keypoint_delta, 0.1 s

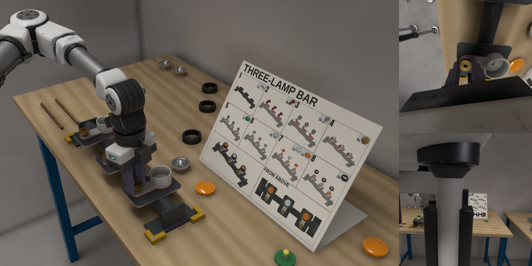R -152 627 757, 1 100 -3, 59 2 80, 26. Base. Camera 711, 0 54 84, 100 1 0

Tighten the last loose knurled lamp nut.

R500500500495500494506500511 B500500500
